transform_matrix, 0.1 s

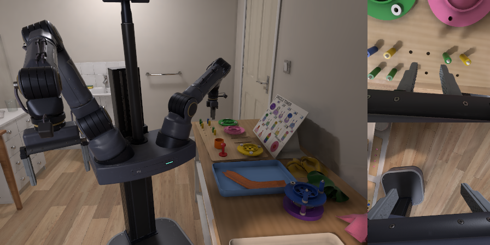R 409 -344 1099, 0 0 -100, 0 -100 0, 110. L -276 628 872, 0 -1 -100, 91 -40 0, 38. Base. Camera 1014 -330 1410, -82 46 -34, 50 87 -3
right matrix: 1.000 0.000 -0.002 0.409 0.000 -1.000 0.001 -0.344 -0.002 -0.001 -1.000 1.099; gripper: 0.110
left matrix: 0.404 0.915 0.001 -0.276 0.915 -0.404 -0.006 0.628 -0.005 0.003 -1.000 0.872; gripper: 0.038
base: 0.000 0.000 0.000

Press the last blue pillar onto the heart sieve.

left matrix: 0.403 0.915 -0.001 -0.314 0.915 -0.403 0.000 0.633 -0.001 -0.001 -1.000 0.858; gripper: 0.035
